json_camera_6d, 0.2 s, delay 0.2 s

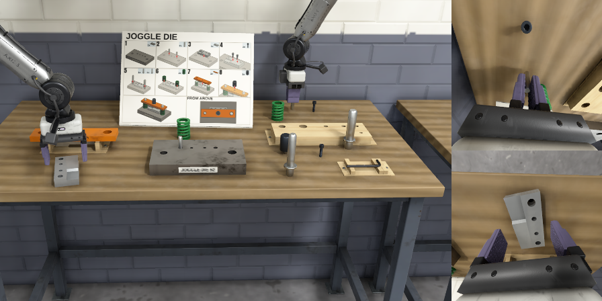R -406 14 1272, -2 90 44, -97 10 -23, 80. L 223 -175 1671, -1 89 45, 7 45 -89, 11. Base. Camera 636, 2 -90 -44
{"right": {"position": [-0.406, 0.014, 1.272], "rotation": [0.253, 0.427, -0.868, -0.967, 0.096, -0.234], "gripper": 0.080}, "left": {"position": [0.223, -0.175, 1.671], "rotation": [0.997, -0.020, 0.069, 0.070, 0.447, -0.892], "gripper": 0.011}, "base": [0.000, 0.000, 0.000]}

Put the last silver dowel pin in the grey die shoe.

{"right": {"position": [-0.405, 0.014, 1.273], "rotation": [0.252, 0.427, -0.868, -0.967, 0.096, -0.234], "gripper": 0.080}, "left": {"position": [0.190, -0.211, 1.602], "rotation": [0.997, -0.019, 0.069, 0.070, 0.446, -0.892], "gripper": 0.000}, "base": [0.000, 0.000, 0.000]}
